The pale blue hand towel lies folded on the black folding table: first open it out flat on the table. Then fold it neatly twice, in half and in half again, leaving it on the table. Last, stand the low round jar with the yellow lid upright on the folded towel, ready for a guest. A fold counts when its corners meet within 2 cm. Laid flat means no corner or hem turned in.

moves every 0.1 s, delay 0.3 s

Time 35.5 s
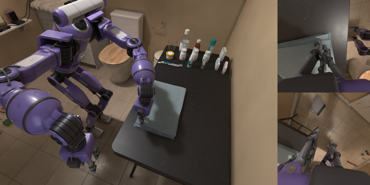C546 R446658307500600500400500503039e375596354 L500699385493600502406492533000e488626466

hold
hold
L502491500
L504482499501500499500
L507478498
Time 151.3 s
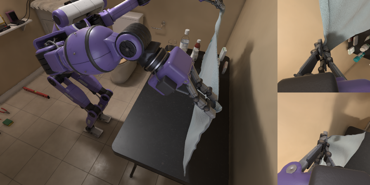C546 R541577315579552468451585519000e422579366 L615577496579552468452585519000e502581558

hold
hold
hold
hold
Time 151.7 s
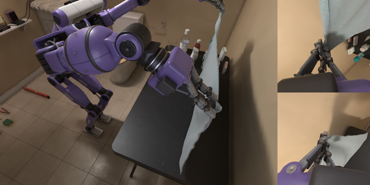C546 R541577314579552468451585519000e422579366 L615577496579552468452585519000e502581558

hold
hold
hold
hold
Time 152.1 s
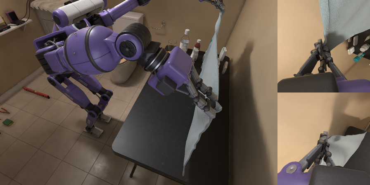C546 R541577314579552468451585519000e422579366 L615577496579552468452585519000e502581558

hold
hold
hold
hold
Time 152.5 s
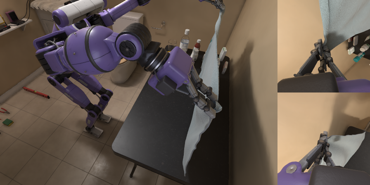C546 R541577314579552468451585519000e422579366 L615577496579552468452585519000e502581558

hold
hold
hold
hold
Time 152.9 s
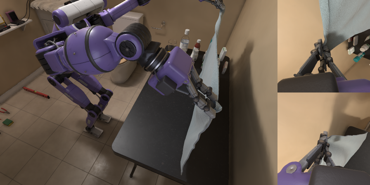C546 R541577314579552468451585519000e422579366 L615577496579552468452585519000e502581558

hold
hold
hold
hold
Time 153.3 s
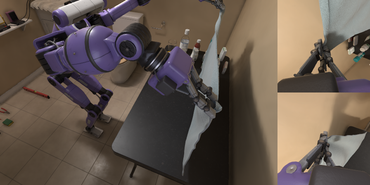C546 R541577314579552468451585519000e422579366 L615577496579552468452585519000e502581558

hold
hold
hold
hold
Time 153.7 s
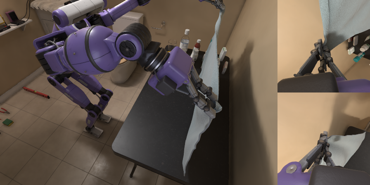C546 R541577314579552468451585519000e422579366 L615577496579552468452585519000e502581558

hold
hold
hold
hold
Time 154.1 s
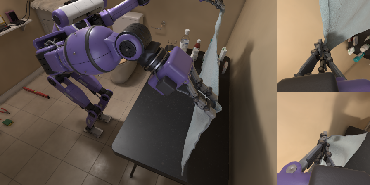C546 R541577314579552468451585519000e422579366 L615577496579552468452585519000e502581558

hold
hold
hold
hold
hold
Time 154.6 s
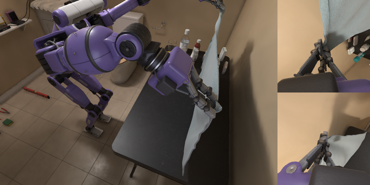C546 R541577314579552468451585519000e422579366 L615577496579552468452585519000e502581558

R484504508503500506500 L485504510503500506500
R469508517506501513500e482488499 L469508519506500513500
R461509520507501515500 L461509522506500515500
R459512519506500515500 L461513521506500515500
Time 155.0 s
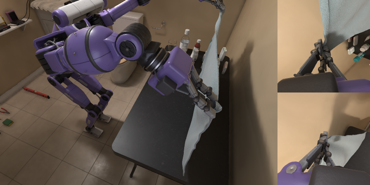C546 R541578315578554468450584520000e422579366 L614578496578553468450585520000e502581558

R461520516506500515500 L462519517506500515500
R462524514506500514500e482507491 L462523515506500514500
R462525515506499513500 L463524516506500513500
R462525516505500512500 L463525516506501512500e491502518
